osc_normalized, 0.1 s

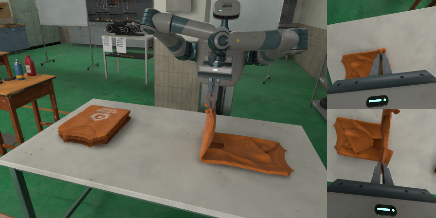R 490 5 260, 11 1 -99, 0 -100 -1, 7. L 702 7 260, 21 0 -98, 0 -100 0, 7. Base. Camera 1561 49 627, -88 -25 -41, -28 96 1

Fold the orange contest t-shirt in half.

[0.006, -0.045, 0.001, 0.000, 0.000, 0.000, 0.92, 0.007, -0.046, 0.000, 0.000, 0.000, 0.000, 0.92, -0.009, 0.044, 0.000]
